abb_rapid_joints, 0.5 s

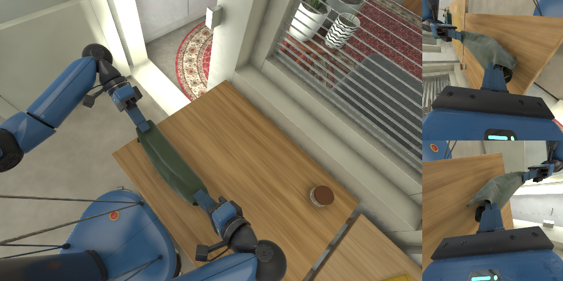R joints 19 -5 105 59 -111 2, 385 -133 103, 0 84 -54, 8 54 84, 2. L joints 19 -5 104 59 -112 2, 384 135 102, 0 -84 -54, -8 54 -84, 2. Torso joints 688. Base. Camera 293 -200 679, 35 27 -90, 76 -65 9
T_ROB_R: MoveAbsJ [18.9,-5.3,104.8,58.6,-111.3,2.3], vmax, fine, tool0;
T_ROB_R: g_MoveTo 2.0;
T_ROB_L: MoveAbsJ [19.4,-5.1,104.4,58.6,-111.6,1.9], vmax, fine, tool0;
T_ROB_L: g_MoveTo 2.0;
Set_torso [687.8];
Set_base [0.0,0.0,0.0];

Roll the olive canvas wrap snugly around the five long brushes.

T_ROB_R: MoveAbsJ [18.3,-2.9,104.6,59.5,-111.9,7.6], vmax, fine, tool0;
T_ROB_R: g_MoveTo 2.5;
T_ROB_L: MoveAbsJ [18.7,-3.1,105.1,59.1,-112.0,7.6], vmax, fine, tool0;
T_ROB_L: g_MoveTo 0.9;
